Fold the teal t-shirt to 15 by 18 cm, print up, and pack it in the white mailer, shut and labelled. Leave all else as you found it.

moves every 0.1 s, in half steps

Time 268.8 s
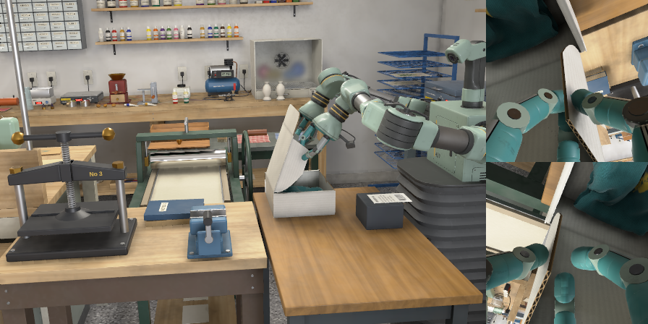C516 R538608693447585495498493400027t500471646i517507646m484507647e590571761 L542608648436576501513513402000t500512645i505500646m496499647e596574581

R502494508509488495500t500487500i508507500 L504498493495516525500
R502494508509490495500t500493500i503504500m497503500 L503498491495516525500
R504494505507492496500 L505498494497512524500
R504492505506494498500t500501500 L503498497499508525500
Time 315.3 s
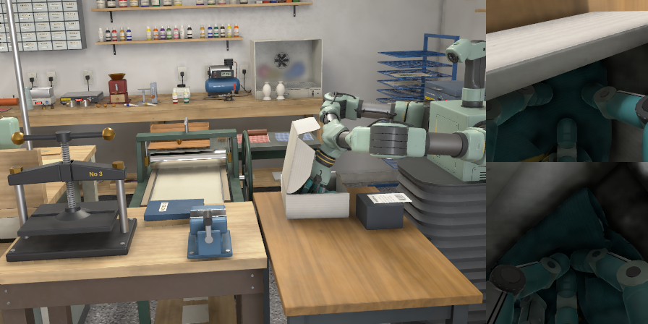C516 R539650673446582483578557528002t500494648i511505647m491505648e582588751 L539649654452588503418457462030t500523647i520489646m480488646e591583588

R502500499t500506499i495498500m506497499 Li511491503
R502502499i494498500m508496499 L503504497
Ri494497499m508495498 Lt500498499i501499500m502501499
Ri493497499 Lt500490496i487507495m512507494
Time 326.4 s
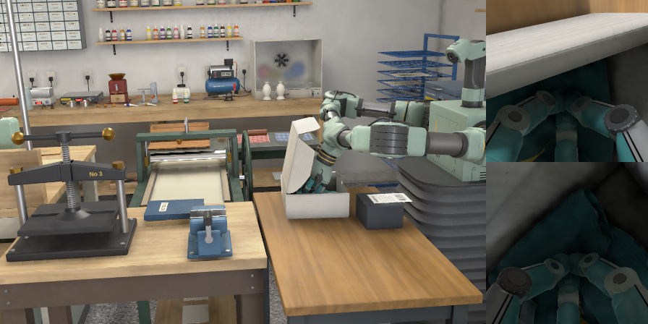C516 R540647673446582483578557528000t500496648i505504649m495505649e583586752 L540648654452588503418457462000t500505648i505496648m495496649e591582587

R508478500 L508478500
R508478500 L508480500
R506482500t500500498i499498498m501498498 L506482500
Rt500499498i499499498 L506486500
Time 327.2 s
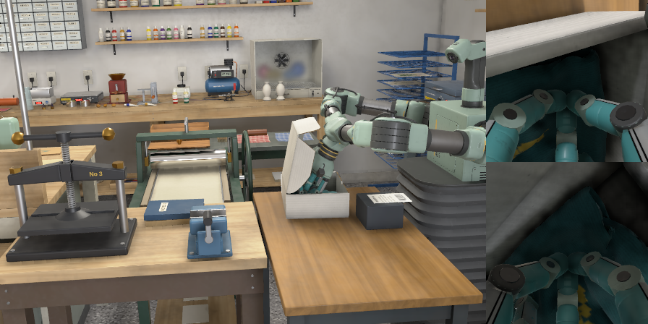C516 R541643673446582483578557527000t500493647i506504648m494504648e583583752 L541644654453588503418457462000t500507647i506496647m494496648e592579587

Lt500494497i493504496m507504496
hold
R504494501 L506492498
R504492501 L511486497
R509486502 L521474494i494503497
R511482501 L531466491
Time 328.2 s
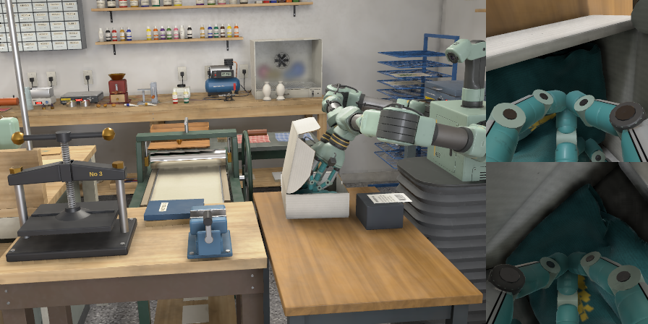C516 R544639674446582483578557527000t500493647i506504648m494504648e584580753 L550634651452588503418457462000t500507647i506496647m494496648e595573583

R516482499499500498500t500498499i500500498m500500498 L549452481501500498500
R518484497501502496500t500486499i511507499m489507499 L550450479503498497500
R518484497500504494500t500483499i518511499m482511499 L553450476508496493500t500496497
R522484496501506489500t500482500i517510500 L556450471510496493500
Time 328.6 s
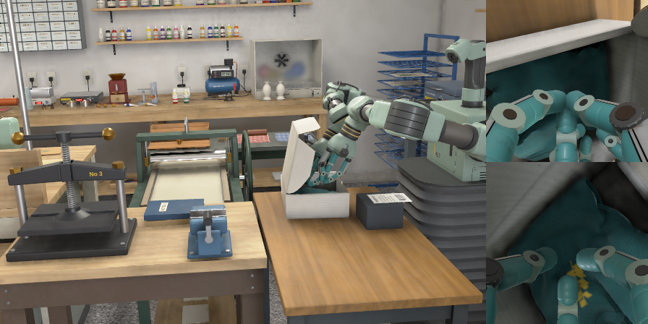C516 R547636674448584484580555526027t500479646i518511646m482511646e584578753 L559626648454589505418460460000t500507647i506496647m494496648e599567577

R522486496500506485500i510506500 L559450466514494490500
R521488494499508484500m496502500 L557450462515494489500
R521488494499510482500i501500500 L550456460517494487500
R521488494501510481500 L542462460517494487500t500496498m506503497
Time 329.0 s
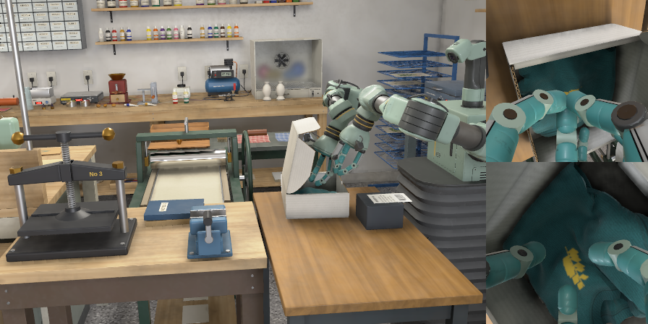C516 R550635673456589486586546522041t500471646i525515646m476515646e584576751 L568618642459591512417469454000t500507647i506496647m494496648e606565567

R523490493501510481500t500501500i500499500m500499500 L533470459514490485500t500502499i500499498m500500498
R520492492501508483500 L527474456511486486500t500514500i511493499m489493499
R522496491501510483500 L520476450508484485500t500518500i518489500m482489500
R522498491501510483500 L519478444507482483500t500518500i517490500m483490500
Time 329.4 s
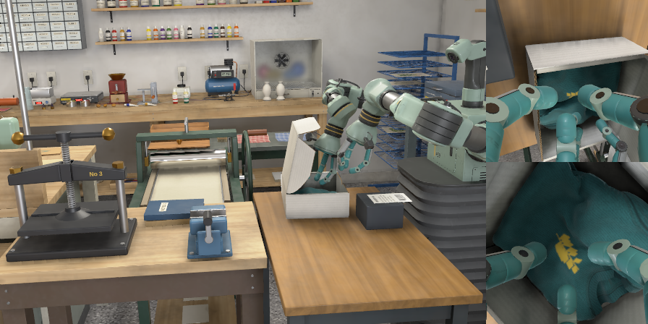C516 R554634672465593489591537517040t500472646i525514646m476514646e584575748 L573614634466593515419479445028t500522647i518489647m482489647e612566559

R523500487503512482500 L518480440509480481500t500510500i510494500
R523500485505514482500 L516482437509480481500m496498500
R524502482505516482500 L514482435509480481500t500501500i501500500
R524502482505516482500 L514482435507480481500
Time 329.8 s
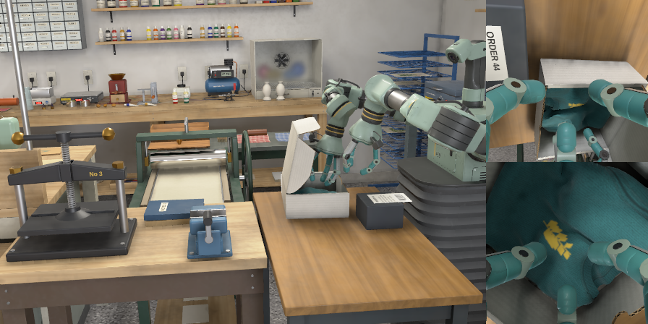C516 R558635669474596494596526510040t500472646i525514646m476514646e583574743 L575611622475595517425492435042t500529646i525485646m475485647e618568551

R524504482504514480500 L511484438507480483500e538502466
R520502483505514482500 L510486445507482483500t500499500m501501500
R518502484504512484500 L508488452506484486500
R517502487504510486500 L509490460504486486500
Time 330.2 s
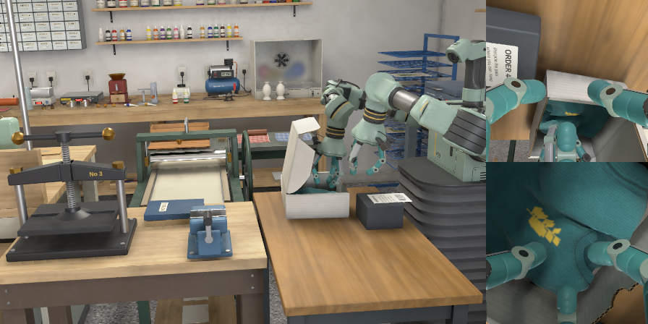C516 R562636666484599499599516503040t500472646i525514646m476514646e581574737 L577609613482596519432502427041t500528646i525485646m476486647e625568545

R514502490503508489500 L505492469503488491500
R511502495 L504494480
R506500498501504496500 L503496491501496498500
R504498501
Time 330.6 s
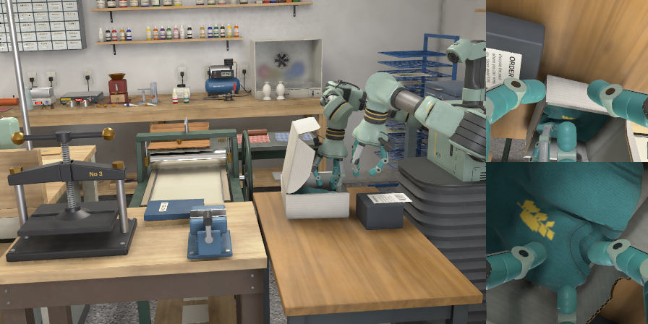C516 R563636665489599500599511500040t500472646i525514646m476514646e581575734 L578609609485597520435506424040t500528646i525485646m476486647e628569543

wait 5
R501498504 L501496504
hold
hold
hold
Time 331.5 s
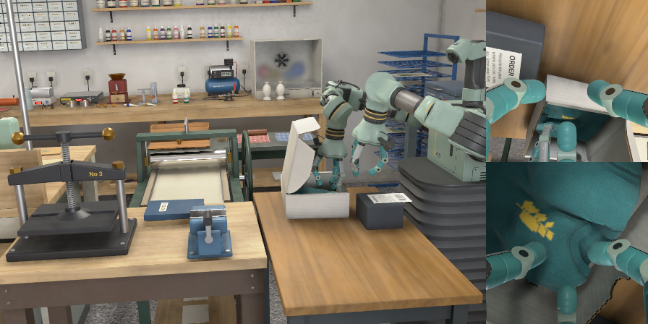C516 R563636665489599500599511500040t500472646i525514646m476514646e581575734 L578608609485597520435506424040t500528646i525485646m476486647e628569543

hold
R503500503t500499500
R501504504 L503498503
R501510502
R501516502
R501522502
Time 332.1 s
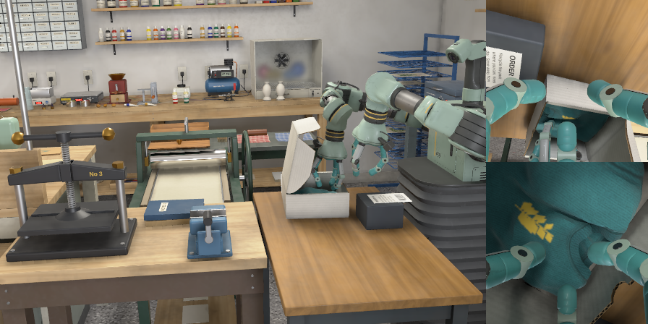C516 R563638665489599500599511500041t500471646i525514646m476514646e581576734 L578608609485597520435506424040t500528646i525485646m476486647e627569543

R499526502
R499528502
R499530502
R499530502
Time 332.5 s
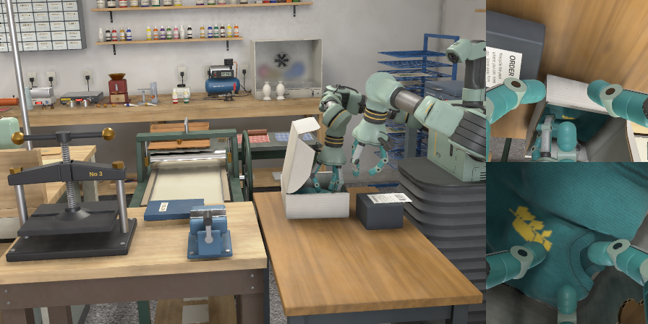C516 R563643665489599500599511500041t500471646i525514646m476514646e580579734 L578608609485597520435506424040t500528646i525485646m476486647e627569543

R499530502
R499526502
R501522502
R501516502
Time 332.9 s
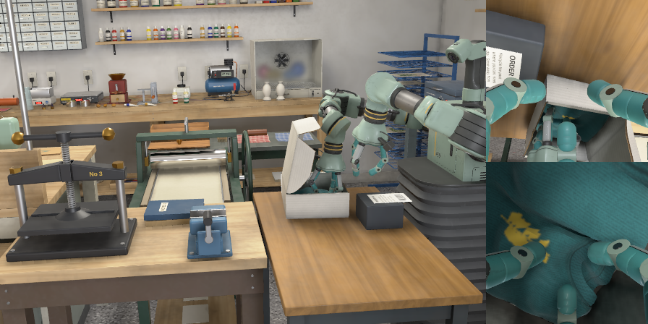C516 R562648665489599500599511500041t500471646i525514646m476514646e579582734 L578608609485597520435506424040t500528646i525485646m476486647e627569543

R501510502
hold
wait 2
Ri501500500m499500500
R502500501
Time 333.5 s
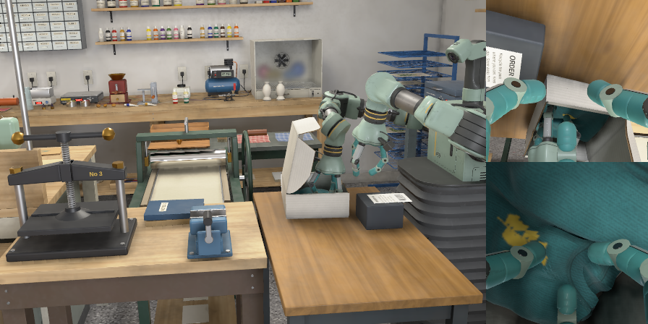C516 R562650665489599500599511500041t500471646i525514646m475514646e579584734 L578608609485597520435506424040t500528646i525485646m476486647e627569543

R502502501
R502506501
R501506502
R501506502
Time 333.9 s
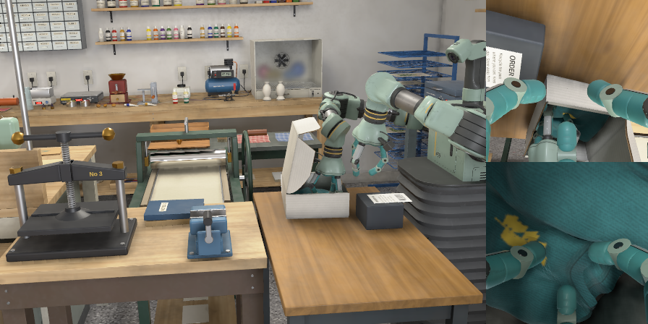C516 R562651665489599500599511500042t500471646i525514646m475514646e579584734 L578608609485597520435506424040t500528646i525485646m476486647e627569543

R501504502498500499500
hold
R501502504
R501502504500500500500m500501501
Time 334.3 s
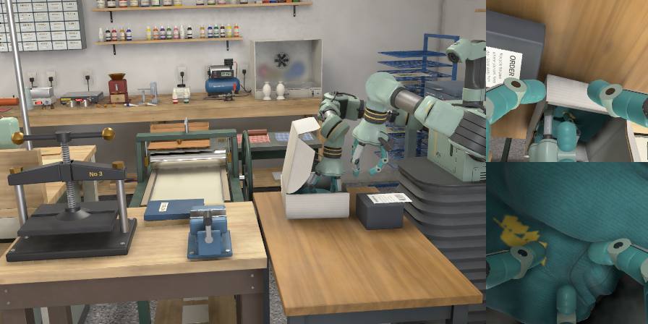C516 R562651665490599499599510500041t500471646i525514646m475514646e579585734 L578608609485597520435506424040t500528646i525485646m476486647e627569543

Rt500502500i498499500m501500500
R502504501t500508497i489494496m511494496
Rt500517493i478488490m522488490
Rt500521491i475486486m526486486
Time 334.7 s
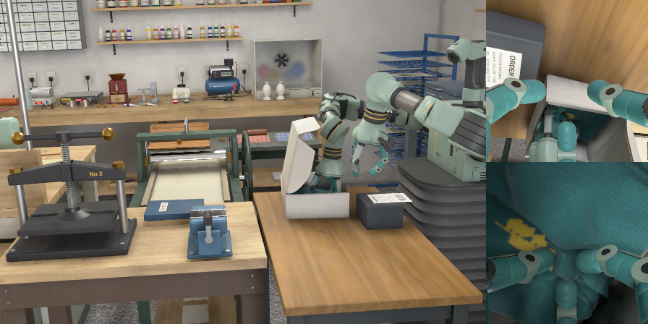C516 R562652665490599500599510500011t500483642i511506640m489506640e579585734 L578609609485597520435506424040t500528646i525485646m476486647e627569543

Rt500512496i486492493m514492493
R503500503t500502501i497499501m503499500
Rt500499503i500501503m500501503
R501502502t500498502i502502503m498502503
R501502502t500499502i502502503m498502503
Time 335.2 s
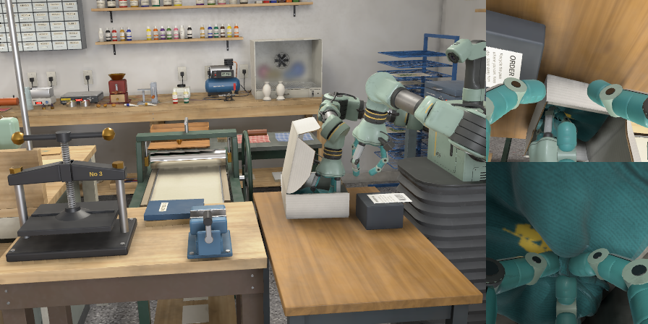C516 R562652665490599500599510500008t500486643i510505642m490505643e579585734 L578608609485597520435506424040t500528646i525485646m476486647e627569543

R501504502t500498502i503502502m498502502
Ri503502502m497502502
Rt500497502i503502502
Ri503502502m497502502
Rt500495502i504503502m496503502
Rt500491502i507504502m492504502
Rt500489502i509505502m490506502
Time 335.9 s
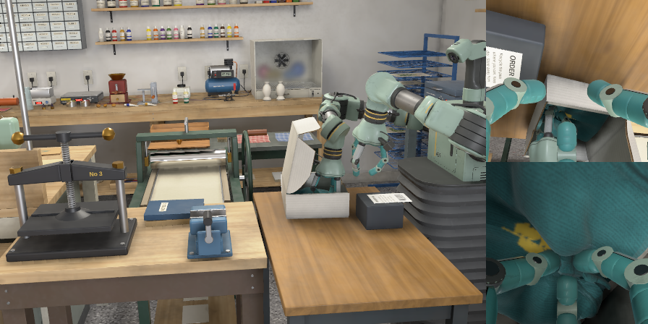C516 R562652665489599500599511500015t500484644i514508645m487507644e579586734 L578608609485597520435506424040t500528646i525485646m476486647e627569543

Rt500490502i509505502m490505502
R503504503t500492503i509505503m491505503
Rt500496502i504503502m495503502
R503504503t500504499i495498499m504498499
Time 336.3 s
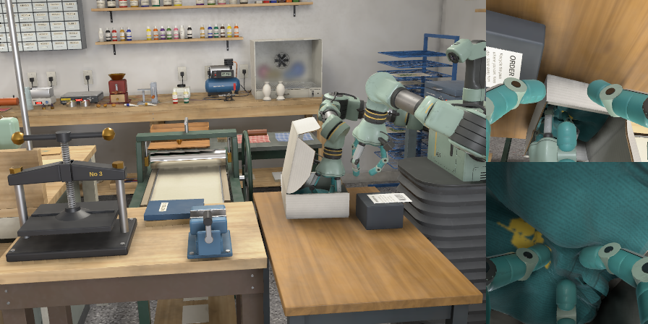C516 R562652665489599500599511500027t500476646i518510645m482510645e579585734 L578608609485597520435506424040t500528646i525485646m476486647e627569543

Rt500511496i487493495m512493495
Rt500515494i482490491m518491491
Rt500514494i484491491m517491491
Rt500510496m512494494
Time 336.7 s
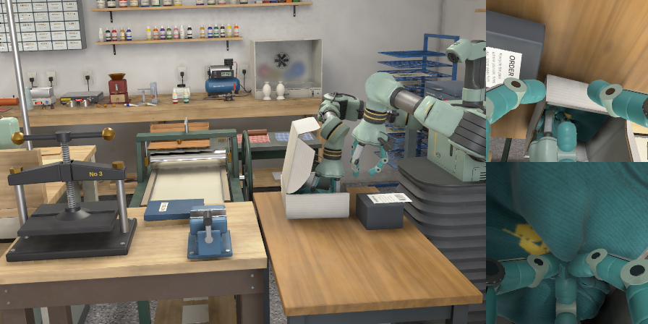C516 R562653665490599500599510500005t500487642i508504641m491504641e579586734 L578609609485597520435506424040t500528646i525485646m476486647e627569543

Rt500504499i493497497m507497498
R504502501t500501501i497499500m503499500
R502504501t500499501i499500501m501501501
Rt500499501i500501501m499501501
Rt500498501i500501501m499502501
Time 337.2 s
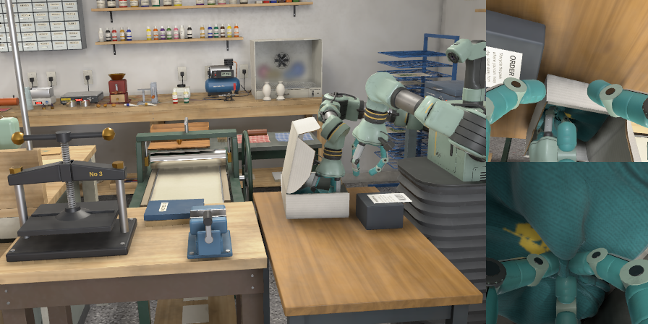C516 R562652665489599500599511500007t500487643i510504643m491505643e579586734 L578608609485597520435506424040t500528646i525485646m476486647e627569543

Rt500498502i502502501m497502502
Rt500497503i505504503m495504504
R505504503t500500501i497499500m502499500
Rt500506498i489494495m510495495
Rt500508496i486493492m512493493
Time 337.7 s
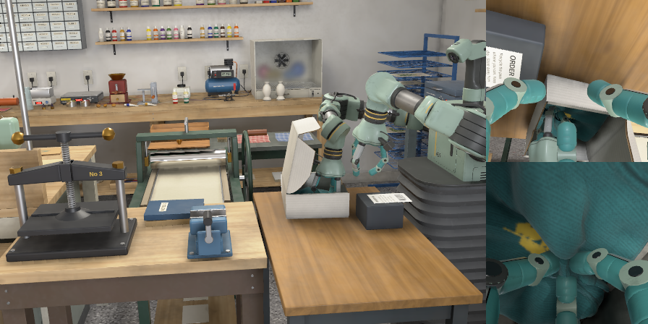C516 R562652665489599500599511500006t500487644i509504644m491505644e579586734 L578608609485597520435506424040t500528646i525485646m476486647e627569543

Rt500509496i487493492m513493493
Rt500511495i484492490m515492491
R505502503t500514493i481490487m518490488
R505504503t500518489i476487481m523487482
Rt500519489i475487481m524487481
hold
hold
Ri475487480
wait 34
R502498501500500500500
R502494501
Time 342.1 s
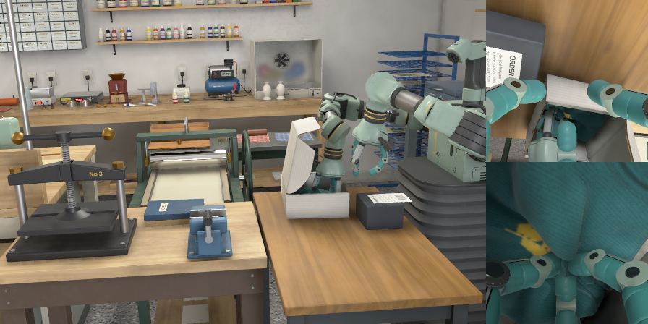C516 R562652665489599500599511500003t500488644i508504644m492504643e579585734 L578608609485597520435506424040t500528646i525485646m476486647e627569543

R505490503501500502500
R505478503501500504500
R505466503500500506500
R504452501500500508500
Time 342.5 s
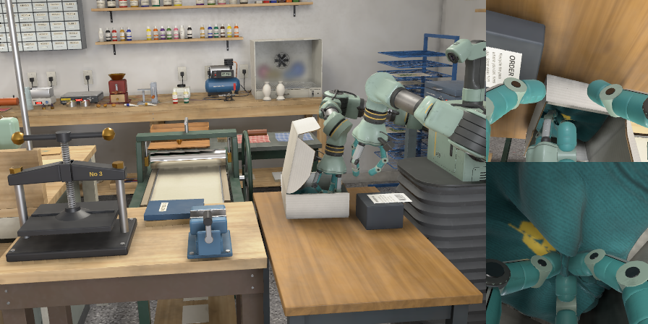C516 R562649665487599500599513500003t500489644i508504644m492504643e579583734 L578608609485597520435506424040t500528646i525485646m476486647e627569543

R505446503500500508500
R505442503501500510500
R505442503501500510500
R506440500501500510500
